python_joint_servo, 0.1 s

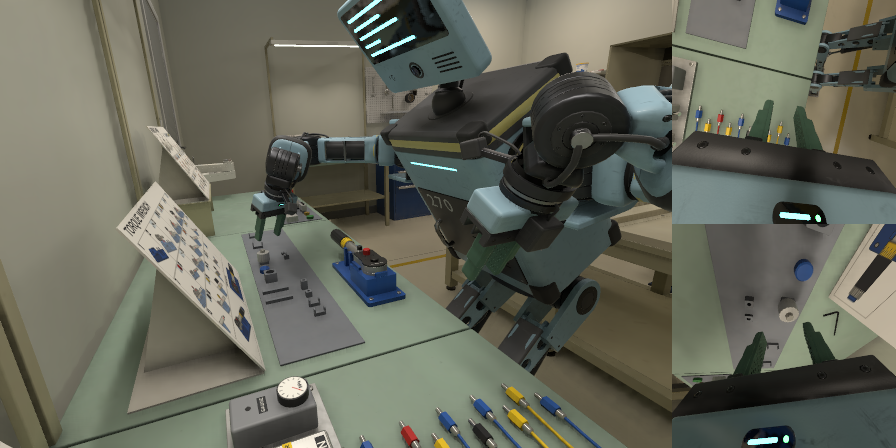R joints 124 43 -92 113 -109 102 -49, 522 -253 88, 22 -34 -91, 89 46 5, 52. L joints 113 97 -64 135 124 -83 -49, 315 319 174, 0 -46 -89, -100 0 0, 30. Torso joints 330. Base. Camera 631 651 368, -31 -91 -28, -94 34 -6
right.servo_j([2.170, 0.759, -1.613, 1.971, -1.898, 1.787, -0.860])
right.gripper.move(0.052)
left.servo_j([1.979, 1.695, -1.122, 2.364, 2.162, -1.445, -0.860])
left.gripper.move(0.030)
torso.move(0.330)
base.move(0.000, 0.000, 0.000)

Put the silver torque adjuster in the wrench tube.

right.servo_j([2.194, 0.691, -1.717, 1.945, -1.988, 1.813, -0.850])
left.servo_j([1.978, 1.696, -1.123, 2.364, 2.161, -1.443, -0.861])
